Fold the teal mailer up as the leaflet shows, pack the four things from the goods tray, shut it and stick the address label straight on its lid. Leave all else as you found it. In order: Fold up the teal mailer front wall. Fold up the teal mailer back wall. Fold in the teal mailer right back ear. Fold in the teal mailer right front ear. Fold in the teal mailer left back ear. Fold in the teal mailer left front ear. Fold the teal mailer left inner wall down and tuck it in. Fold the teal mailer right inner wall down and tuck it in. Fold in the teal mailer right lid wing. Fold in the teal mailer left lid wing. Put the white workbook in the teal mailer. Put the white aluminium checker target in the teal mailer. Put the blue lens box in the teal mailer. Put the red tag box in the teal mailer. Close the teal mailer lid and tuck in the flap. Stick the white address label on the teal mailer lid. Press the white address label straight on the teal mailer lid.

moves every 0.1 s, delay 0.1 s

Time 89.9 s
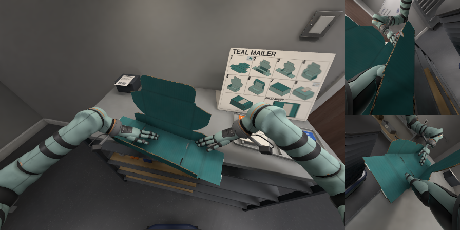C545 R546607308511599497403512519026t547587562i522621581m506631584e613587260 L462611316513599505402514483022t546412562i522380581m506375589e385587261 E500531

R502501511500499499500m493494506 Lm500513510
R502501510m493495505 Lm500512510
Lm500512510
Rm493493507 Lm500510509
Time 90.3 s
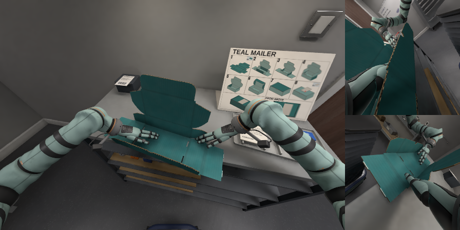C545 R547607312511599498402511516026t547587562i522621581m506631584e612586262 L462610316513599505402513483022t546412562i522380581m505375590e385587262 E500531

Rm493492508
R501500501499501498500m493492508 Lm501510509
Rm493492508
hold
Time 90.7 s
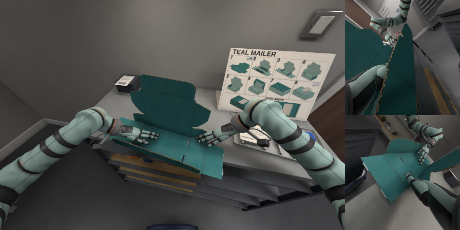C545 R547607313512599498402512515026t547587562i522621581m504630584e611586263 L462611316512599505402513483023t546412562i522380581m504374589e385587262 E500531

Lm501511509
Rm494492508 L499501500m501510509
Lm501510508
Rm494491509 L499501500m501509507
Lm501508507
Lm501507506
Rm494491509 L499500499m501506505
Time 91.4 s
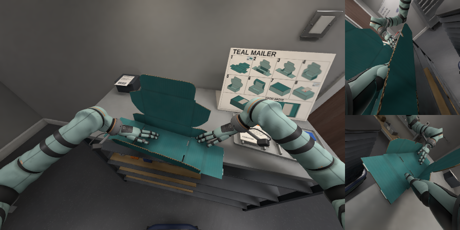C545 R547607313511599498402512515026t547587562i522621581m503630585e611586263 L462610316512599505402513483023t546412562i522380581m504374588e385586262 E500531

Lm500506505
Lm500505505
Rm495491509
Rm495491510 Lm501504505
R501501499
R500501497500503498500m495491509 Lm501504504
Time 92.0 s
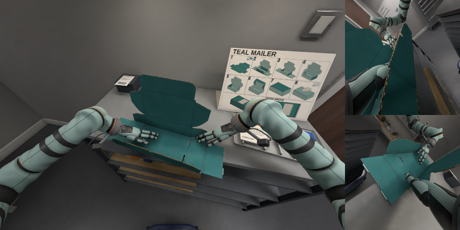C545 R547607313511599498402512515026t547587562i522621581m503630585e612586263 L462610316511599505402512483023t546412562i522380581m504373588e385586262 E500531

R499500494500504498500m496491509 Lm501505505
R497499492499505497500m497492508
R495499491499505497500 Lm500504504
R494498490499505497500m499494506
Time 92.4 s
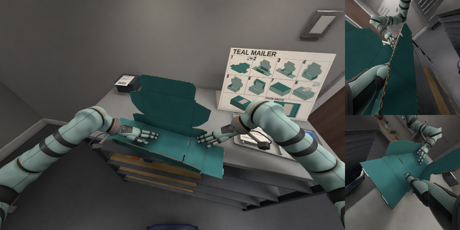C545 R546606310512599498403512520024t547587562i522621581m499626589e612586262 L462610316511599505402512483023t546412562i522380581m504373588e385586262 E500531

R493499491499506498500m501495504
R491499493499506498500m504496503 Lm500503503
R489500495498506498500m506497502
R487501497498506498500m508500498 Lm500503502
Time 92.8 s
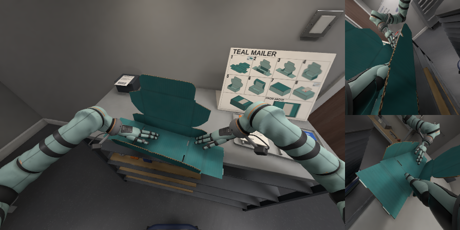C545 R542605307512599497405513529022t547587562i522621581m494621593e613585262 L462610316511599505402512483023t546412562i522380581m504373588e385586261 E500531

R486502498499506498500m508501497 Lm500502502
R486503499499506498500m507503495e490504509 Lm501501501
R488502500499505498500m509504495 L500500500m501501501
R492501502499504499500m507504495
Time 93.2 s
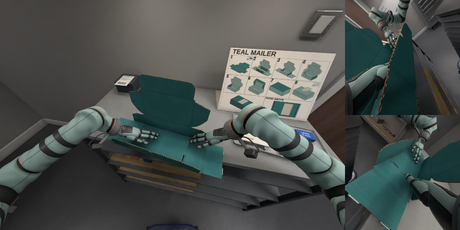C545 R537605307512599495409513538022t547587562i522621581m499621591e610585265 L462610316511599505402512483023t546412562i522380581m504373587e385586262 E500531

R496501504m507505495 Lm500501501
R499501507499498499500m506506495 Lm501500500
R501501510499495499500m505506496 Lm501500500
R502499511499494499500m502503498 Lm501501501
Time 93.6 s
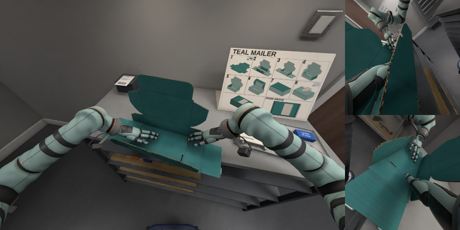C545 R535606309513599494410514541024t547587562i522621581m507626586e608586267 L462611316511599505402512483023t546412562i522380581m503373587e385586262 E500531

R503498511500494499500m502503497
R502498510500494500500m500501500
R501499508500495500500m499500501 L500500499
R501499507500497499500m497499502
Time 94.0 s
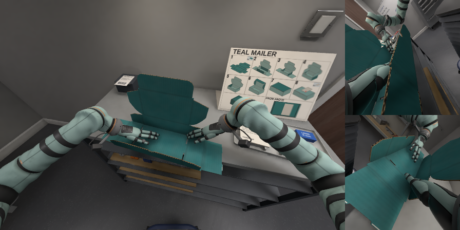C545 R536606314514599495406515532026t547587562i522621581m511630584e606585269 L462611316511599504402511483024t546412562i522380581m503372586e385586261 E500531

R501499505500498499500m496499501 Lm501501502
Rm496499501
Rm496499502 L501500499m501501502
Rm495499502 Lm501501501
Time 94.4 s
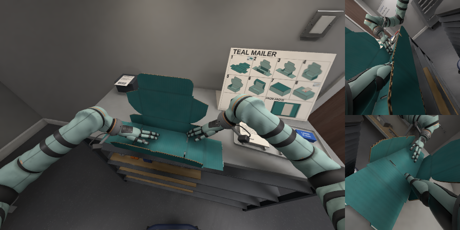C545 R537606316514599495405515528025t547587562i522621581m509629584e605584271 L462611316511599504402511483024t546412562i522380581m504371586e385586261 E500531

R501499499500500500500m495499502 Lm501501501
Rm494499502 L500500499m501502502
Rm494498502 Lm501501501
Rm495499500 L500501499
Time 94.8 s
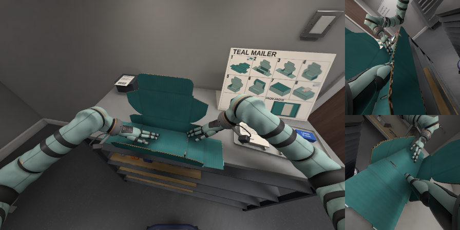C545 R537606316514599495405515528026t547587562i522621581m505630585e605584270 L462611316511599505402512483024t546412562i522380581m503371586e385586261 E500531

Rm495499500 L500503499m501501500
Rm496498502 L500504500m502502501
L500504500m502502501
L500505499m502502501
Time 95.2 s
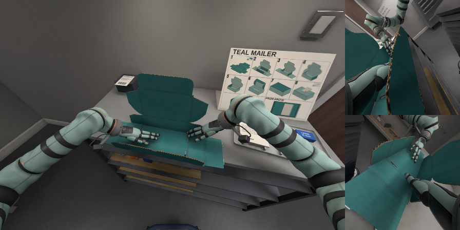C545 R537606316514599495405515528026t547587562i522621581m502629585e605585271 L462612316512599505402513483025t546412562i522380581m503370585e386587261 E500531

Rm498498502 L501505499m502502502
Lm502502501
L501504499m502503502
Rm499498502 Li501501501m502503502
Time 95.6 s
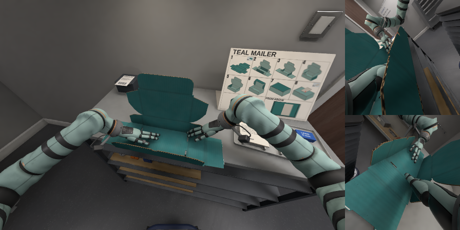C545 R537606316514599495405515528025t547587562i522621581m502629585e606585271 L462612317513599505402514483026t546412562i522379580m503369583e386588261 E500531

Lm502503501
Li501501502m502502501
R501499500501500500500m499498503 L501503500m502502500
R503497499504497499500m499498503 L501504499i500503504m502503501
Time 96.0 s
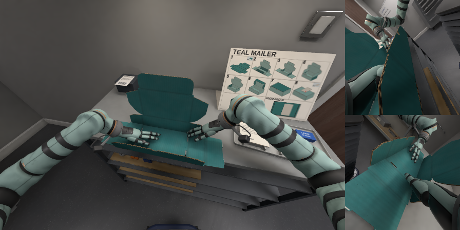C545 R537606316514599495405515528025t547587562i522621581m503629585e605585271 L462613316513599505402514483027t546412562i523378579m504368581e386588261 E500531

R506496497506494499500 L501504499i500502503m501504503
R511495496508493499500m500499501e505505492 L501505499m501505505
R515495496508493499500m501501498 L501505499i500503504m501505506
R519497496504495499500m502502498 L501505499i500504505m501506508
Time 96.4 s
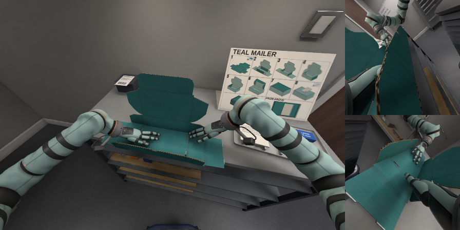C545 R539604316515599505403514522024t547587562i522621581m502627588e607586268 L462613316513599505402514483028t546412562i523376577m504368578e386588260 E500531

R522499496 L501505499i500505506
R524499496m501501499 L501506499m501507510
R525499496 Li500506507
R524499497e510499485 L501506499i500507508m501508511
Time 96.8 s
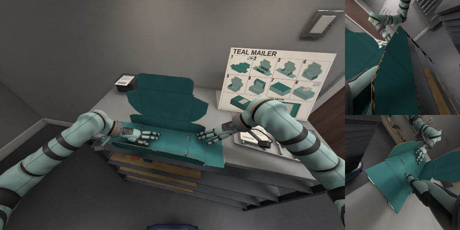C545 R549604315515598510403513518025t547587562i522621581m504629586e613585262 L462614316514599505403515483028t546412562i523376576m504367578e386589260 E500531

R523499500 Li500507508m501509511
R518499508 L501507500i500509510m501509512
R512500516 Li500509510m501510512
R506500521 Li500510511m501510512
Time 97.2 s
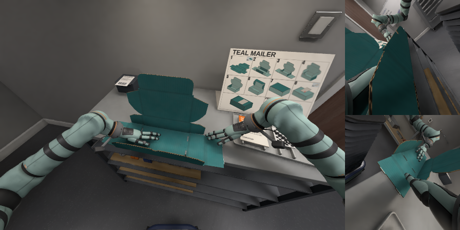C545 R558604316515598509403513518025t547587562i522621581m504629586e617584257 L463614317515599505403516483028t546412562i522377577m504367579e386590260 E500531

R501500521 Lm501510512
R493500514 Li500509510m501510513
R486500507e489506512 Lm501511513
R486500503 Li499510510m500512514
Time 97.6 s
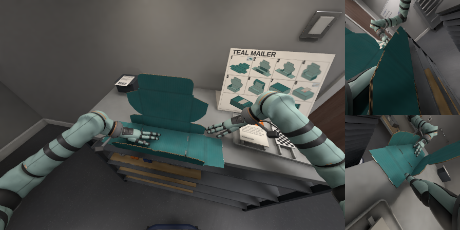C545 R558604324515598509403514518025t547587562i522621581m504629586e613584262 L463614317516599506403517483027t546412562i523377578m504367580e386590260 E500531

R490500501 Li499510511m500513514
R494500500i501501498 Li499510511m500513515
Li499510511m501513514
Li500511511m501513514
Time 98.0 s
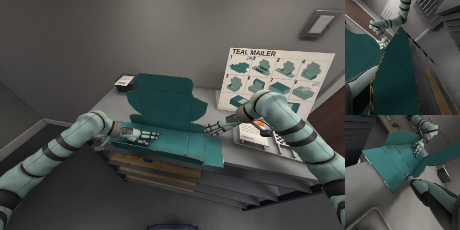C545 R554604325515598509403513518023t547587562i522617586m504629586e610585265 L462613317517598506403517483026t546412562i522378580m503368582e386590260 E500531

Ri501505494 Li500510510
Ri501506492 L500508499i500511510m501514514
R498500499i501506492 L499508499
R495500498i501507491 Lm501514513
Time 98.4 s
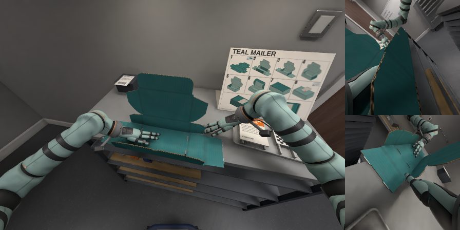C545 R554604325515598509403513518022t547587562i522615588m504629586e610585265 L463613317517598506403518483026t546412562i523379581m504369583e386590260 E500531

R493501496i501507490
R493501493i501508489 Li499510510m501515514
R494499490i500509487 L498509499i499511510m501516514
R495498488i500509486 L498508499i499510510
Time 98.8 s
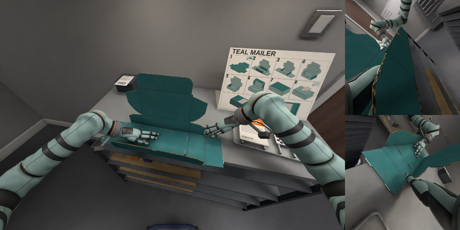C545 R552605323516598510403514518022t547587562i523614588m504629586e610585264 L462613317517598506403517483025t546412562i523380581m504370584e385589260 E500531

R495498488i500509486 Lm501516514
R494497488i499508486 Lm501516514
R494498489i500508486 Li500509509m501515514
R494498489i500504494
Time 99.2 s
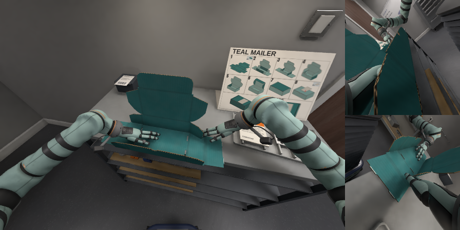C545 R551605318516598510403514518026t547587562i522622577m504629586e612585262 L463613317516598506403517483024t546412562i522380582m504370584e386589260 E500531

R494498489
R493498490i501500501 Li500509509m501517515
R492498492500500500500i502500502e497504500
R491498494i502499503 Lm501517516
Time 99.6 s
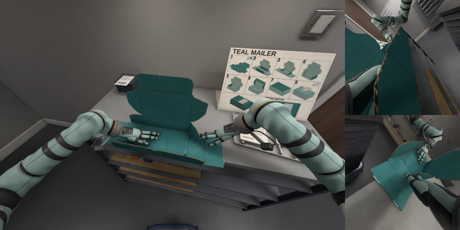C545 R548604313516598510403514518027t547587562i521625572m504629586e613585261 L463613317516599506403517483025t546412562i522379581m504370584e386589260 E500531

R492498495i502499503 Li500509508m501517516
R493499496i502499503
R495499497i501499503 Lm501518516
R497499499 Lm501519517
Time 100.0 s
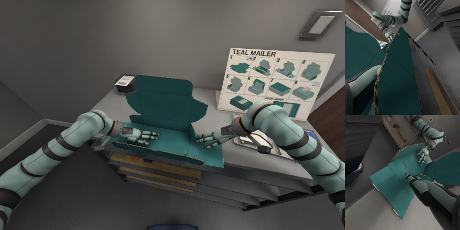C545 R545604311516598510403514518027t547587562i523624576m504629586e612586262 L463613317516599506403517483025t546412562i522380582m504370584e386589260 E500531

Ri501499502
Ri501500500
Ri500499501 Lm501519517
Ri500498502 Lm501520517
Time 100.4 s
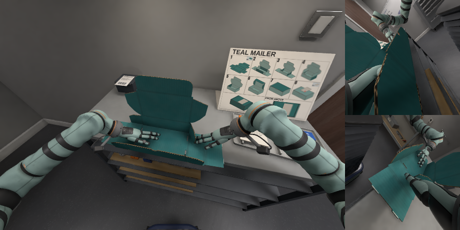C545 R545604311516598510403514518026t547587562i524623579m504629586e612586262 L463613317516598506403517483024t546412562i522380582m504370584e386589260 E500531

Ri499498502 Li500509509
L498508499
Ri499499501 Lm501520517
Li500508507m501520517
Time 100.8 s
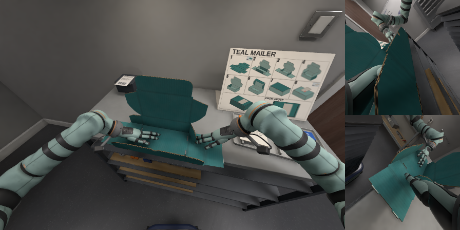C545 R545604311515598510403514518025t547587562i523620581m504629586e612586262 L463613317516598506403517483024t546412562i522380582m504371585e386589260 E500531

L498509499i500507507
R498499500
R496499500i500501500
R493499500 L498508499i500507507m501521517
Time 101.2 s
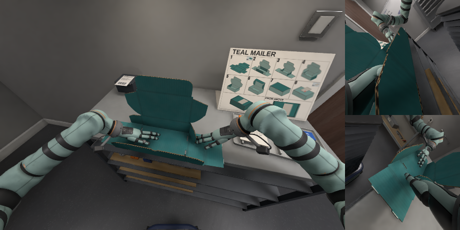C545 R544604311516598510403514518024t547587562i523620581m504628586e612586262 L463613317516599506403517483024t546412562i522380582m504371585e386589260 E500531

R490499500
R488499499m500501499
R488498499 Li500506506
R488498500m500501498
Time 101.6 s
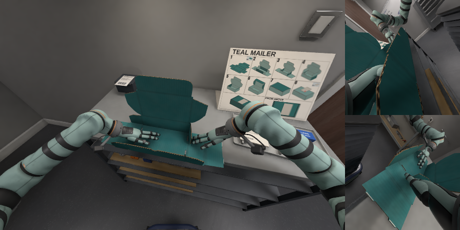C545 R540604311516598510403514518025t547587562i523621581m504628587e610586264 L463613317516599506403517483024t546412562i522381583m504371585e386589260 E500531

R488499501
R488499502 Li500505505
R488499503
R489499504m500502498
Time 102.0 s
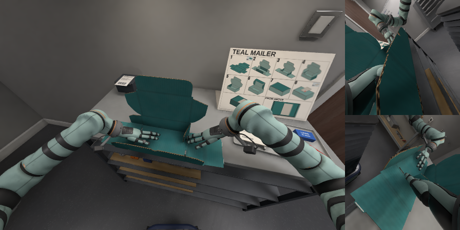C545 R535604311516598509403514518025t547587562i523621581m503628586e607586268 L463613317516599506403517483024t546412562i522380583m503371585e386589260 E500531

R492499503m500502498
R495499502500500500500 Li500505504m501521517
Rm500501499
Li500504504
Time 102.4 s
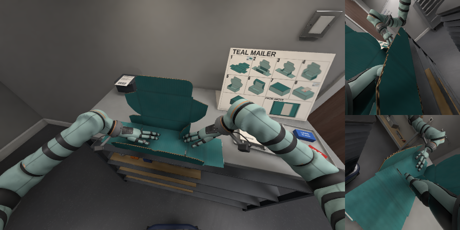C545 R532604312516598509403514518025t547587562i523621581m504629586e604586270 L463613317516599506403517483024t546412562i522381582m503371585e386589260 E500531

Lm502521518
R499499500
hold
Li500505505
hold
Rm499502498 Lm501523518
R502499499e499503499
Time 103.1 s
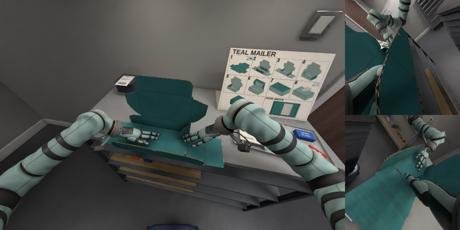C545 R532604312516598509403514518025t547587562i523621581m504628586e604586271 L463613317516599506403517483024t546412562i522380582m504370585e386589260 E500531

R507498497 Li500505505m501522518
R514498494 Lm501522518
R519498491500499500500
R523499489500498500500 Li500504505m501523518
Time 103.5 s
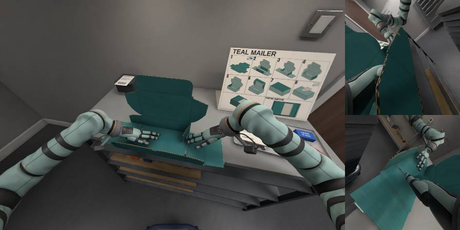C545 R537604310516598510403514518026t547587562i523621581m504630584e607586268 L463612317516599506403517483024t546412562i522380582m504371585e386589260 E500531

R525499489500496501500m500499501
R525499490500495501500e515500478
R523500489499494501500 Li500504504
R520501485499493501500 Li500503504
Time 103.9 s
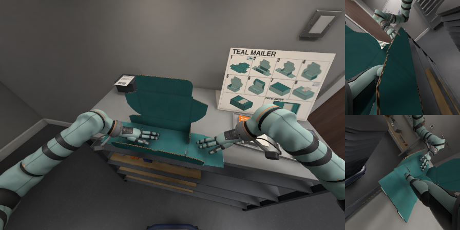C545 R548604306513599511401512512025t547587562i523621581m503629585e615586258 L463612317516599506403517483024t546412562i522380582m504371585e386589260 E500531

R513501480500492502500 Lm502523518
R506501476500492503500 Li500503503
R502502474500492503500e505507479 Li500506506
R499503474500493503500
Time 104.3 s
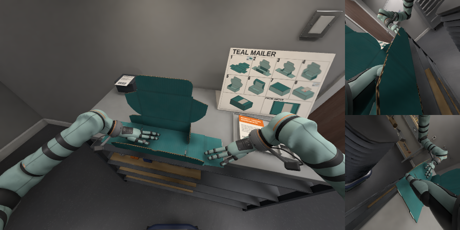C545 R553605296507599513400508500025t547587562i523621581m503629585e620586248 L463613317516599506403517483024t546412562i522380582m504371585e386589260 E500531

R495503475 Li500504503
R491502477499498500500 Li500503503
R485502485 Li500502502
R482502493e492508509
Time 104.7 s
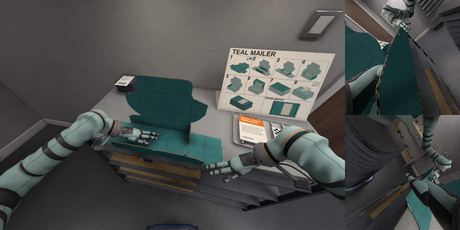C545 R550606286505599513400506494025t547587562i523621581m503629585e622588240 L463613317516599506403517483024t546412562i522380582m504371585e386589260 E500531

R484501499 Lm502523519
R488500502
R493500501
R498499500
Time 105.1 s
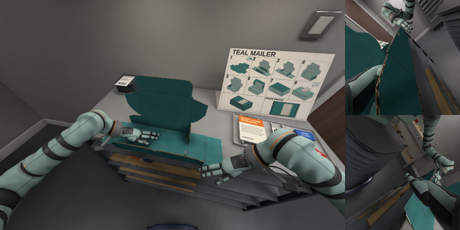C545 R544607286505599513400506494025t547587562i523621581m503629585e619591245 L463613317516599506403517483025t546412562i522380582m504370585e386589260 E500531

hold
Lm501523519
R499500501 Li500502502
R497501503
